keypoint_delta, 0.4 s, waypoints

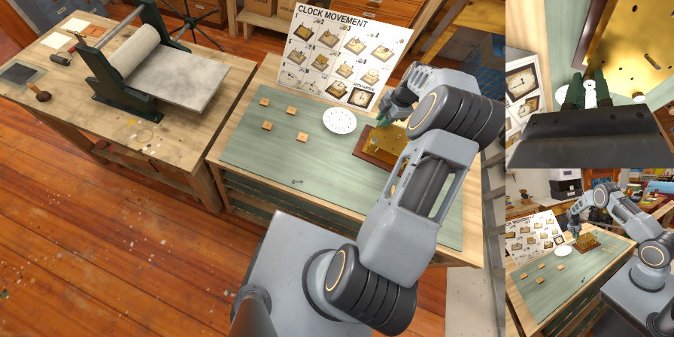R 468 629 498, 0 100 0, 4 0 -100, 19. Base. Camera 729, 0 90 44, 100 0 0

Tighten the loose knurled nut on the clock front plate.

R500500500518500473482500526 B500500500
